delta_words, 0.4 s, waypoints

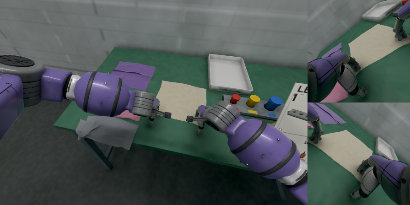R 194 523 313, -1 100 -6, 20 6 98, 60, tips 15 9 125, 23 84 125, 6 83 125, -10 40 66. L -2 523 351, -1 100 -6, -20 -7 -98, 60, tips 15 -9 124, 23 -84 125, 7 -84 125, -10 -40 66. Base. Head 12 50. Camera 540, 0 77 64, 100 0 0

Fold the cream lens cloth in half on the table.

R right 3 up 8 away 10 tipnear 1 close 1t500501500i501499501m500501500r500500499 L right 5 up 10 away 22 tipaway 0 close 1t500500500i500500500m500500500r500500500 B500500500
